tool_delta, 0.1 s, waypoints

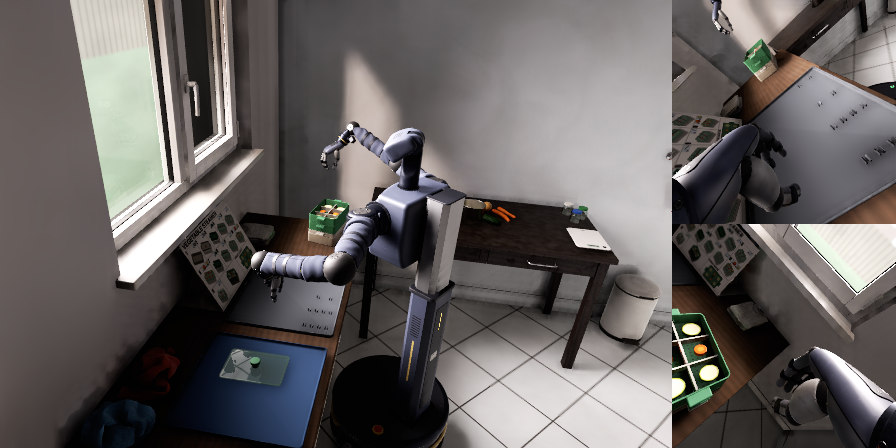R 15 830 2260, 0 100 0, -99 0 -16, 14, tips 15 32 125, 21 61 125, 4 61 126, -12 62 122, -28 63 109. L -161 1008 1403, 0 100 1, -20 1 -98, 27, tips 15 -17 124, 15 -76 125, 6 -43 74, -10 -40 66, -21 -39 59. Base. Camera 1119, 2 45 89, 100 -5 0

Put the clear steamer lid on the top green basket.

R500500500500500501499t500500500i500500501m500500500r500500500l500500500 L505578505499501504501t500501500i500500500m500500500r500500500l500500499 B500500500
